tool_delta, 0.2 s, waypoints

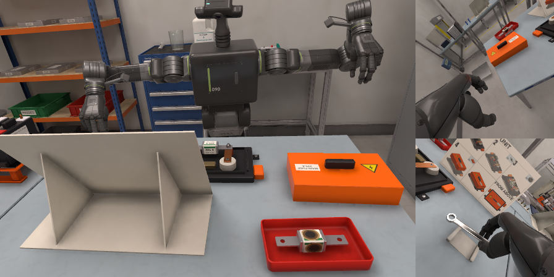R -377 383 804, 0 100 -5, 8 -5 -100, 9, tips 15 36 124, 23 60 125, 6 59 125, -10 42 56, -22 42 50. L 489 274 903, 0 100 0, 1 0 100, 58, tips 15 -10 124, 24 -83 125, 7 -83 125, -10 -41 66, -21 -39 59. Base. Camera 467, -4 46 89, 100 8 0

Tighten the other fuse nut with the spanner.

R500502457500500500491t501518493i499491497m499491496r500501500l501499501 L499499501500500500501t500500500i500500500m500500500r500500500l500500499 B500500500
